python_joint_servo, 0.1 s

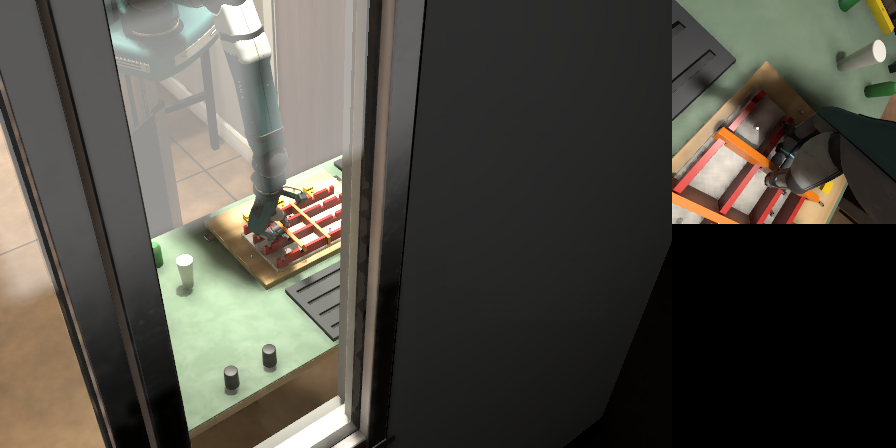R joints 27 66 100 24 96, 455 -162 38, 20 57 -80, -52 -63 -58, 3, tips 14 29 126, 21 45 118, 5 49 119. Torso joints 838. Base. Camera 1104 -1374 1257, -29 69 -66, 92 39 1
arm.servo_j([0.465, 1.151, 1.744, 0.420, 1.674])
arm.gripper.move(0.003)
arm.move_thumb(0.014, 0.029, 0.126)
arm.move_index(0.021, 0.045, 0.118)
arm.move_middle(0.005, 0.049, 0.119)
torso.move(0.838)
base.move(0.000, 0.000, 0.000)

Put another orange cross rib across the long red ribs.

arm.servo_j([0.468, 1.164, 1.736, 0.415, 1.676])
arm.gripper.move(0.000)
arm.move_thumb(0.014, 0.038, 0.124)
arm.move_index(0.020, 0.042, 0.116)
arm.move_middle(0.005, 0.046, 0.118)
